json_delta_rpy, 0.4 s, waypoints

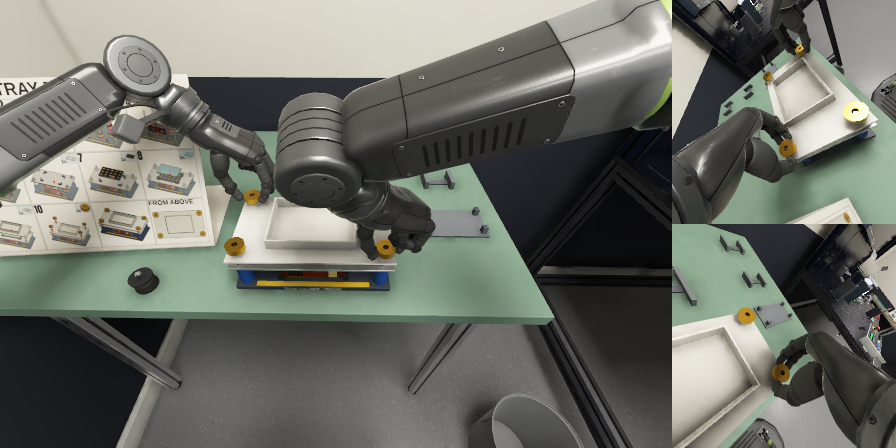R 441 -66 103, -1 0 -100, 48 -88 0, 26, tips 14 27 124, 24 68 126, 6 67 126, -10 42 57, -22 41 51. L 559 160 104, 0 1 -100, -7 100 1, 26, tips 16 -27 124, 24 -68 126, 6 -69 126, -10 -42 56, -22 -41 51. Base. Head 1 35. Camera 180 2 423, 69 1 -72, 1 -100 0

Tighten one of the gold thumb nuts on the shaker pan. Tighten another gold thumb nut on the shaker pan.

{"right": {"position": {"x": 0.0, "y": 0.1, "z": 1.4}, "rotation": {"roll": 0.4, "pitch": -0.1, "yaw": 45.3}, "grip": 0.34, "thumb": {"thumb_x": -0.1, "thumb_y": -3.6, "thumb_z": 0.0}, "index": {"index_x": 0.0, "index_y": 2.5, "index_z": 0.0}, "middle": {"middle_x": 0.0, "middle_y": 3.0, "middle_z": 0.0}, "ring": {"ring_x": -0.1, "ring_y": -0.7, "ring_z": 0.1}, "little": {"little_x": 0.7, "little_y": -0.8, "little_z": 0.7}}, "left": {"position": {"x": -1.1, "y": 0.2, "z": -0.3}, "rotation": {"roll": -0.2, "pitch": 0.1, "yaw": 45.4}, "grip": 0.32, "thumb": {"thumb_x": 0.0, "thumb_y": 2.8, "thumb_z": 0.1}, "index": {"index_x": -1.0, "index_y": -2.0, "index_z": 0.0}, "middle": {"middle_x": 0.0, "middle_y": -2.0, "middle_z": 0.0}, "ring": {"ring_x": -0.1, "ring_y": -0.2, "ring_z": -0.1}, "little": {"little_x": 0.4, "little_y": 0.0, "little_z": -0.1}}}
